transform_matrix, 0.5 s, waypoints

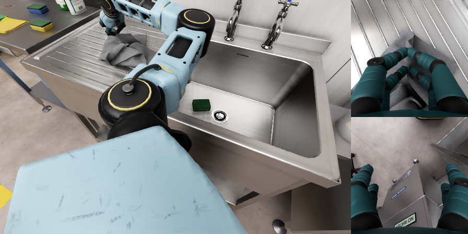R 418 -242 1033, 0 0 -100, 0 100 0, 112, tips 19 -66 131, 19 66 131, -19 66 131, -19 -66 131. L 67 840 981, -11 68 -72, 94 32 16, 0, tips 19 2 132, 19 -8 132, -19 -9 132, -19 8 132. Camera 78 70 1300, 20 56 -80, 94 -34 0
right matrix: -1.000 0.000 -0.002 0.418 0.000 1.000 -0.002 -0.242 0.002 -0.002 -1.000 1.033; gripper: 0.112; thumb: 0.019 -0.066 0.131; index: 0.019 0.066 0.131; middle: -0.019 0.066 0.131; ring: -0.019 -0.066 0.131
left matrix: -0.335 0.936 -0.110 0.067 0.658 0.316 0.684 0.840 0.675 0.156 -0.721 0.981; gripper: 0.000; thumb: 0.019 0.002 0.132; index: 0.019 -0.008 0.132; middle: -0.019 -0.009 0.132; ring: -0.019 0.008 0.132

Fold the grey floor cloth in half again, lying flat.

right matrix: -1.000 0.000 -0.002 0.418 0.000 1.000 0.000 -0.242 0.002 0.000 -1.000 1.033
left matrix: -0.379 0.925 -0.024 0.041 0.659 0.288 0.695 0.828 0.650 0.247 -0.719 0.954; thumb: 0.019 -0.013 0.124; index: 0.019 0.015 0.120; middle: -0.019 0.014 0.120; ring: -0.019 -0.015 0.120
